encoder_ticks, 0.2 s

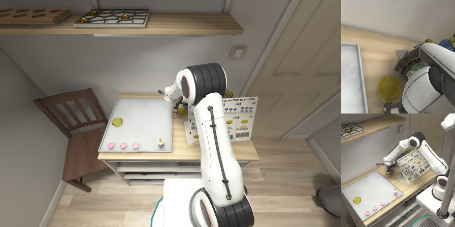R joints -15 41 100 -75 39 100, 710 74 44, 0 -1 -100, 76 -65 1, 86, tips 21 13 176, 34 120 178, 9 121 178, -14 57 94, -31 56 84. Torso joints 586. Base. Head 0 50. Camera 19 157 828, 64 0 -77, 0 -100 0
1874,2515,3183,1193,2495,3182,86,21,13,176,34,120,178,9,121,178,-14,57,94,-31,56,84,586,0,0,2048,2047,2622

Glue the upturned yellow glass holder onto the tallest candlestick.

1873,2531,3180,1176,2489,3207,87,21,12,176,34,120,178,9,121,178,-14,57,93,-30,56,84,586,0,0,2048,2047,2622
